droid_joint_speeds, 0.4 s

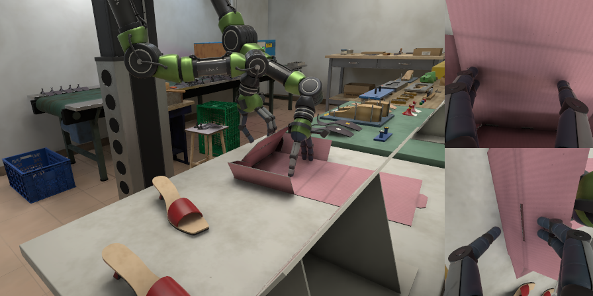R joints -36 9 84 11 -107 38, 453 35 901, 37 0 -93, 93 0 37, 60, tips 0 -39 145, 12 38 146, -12 38 146. L joints -9 27 41 43 -66 83, 582 68 816, 0 0 -100, 3 -100 0, 126, tips 0 75 146, 12 -74 147, -12 -74 147. Torso joints 779. Base. Camera 924 -817 1213, -56 76 -34, 81 58 -4

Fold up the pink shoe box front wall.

[0.03, 0.07, -0.13, 0.03, 0.00, -0.03, 0.51, 0.000, 0.000, 0.000, 0.000, 0.000, 0.000, 0.000, 0.000, 0.000, 0.00, 0.00, 0.01, 0.00, 0.00, 0.00, 0.07, 0.000, 0.000, 0.000, 0.000, 0.000, 0.000, 0.000, 0.000, 0.000, 0.000, 0.000, 0.000, 0.000]
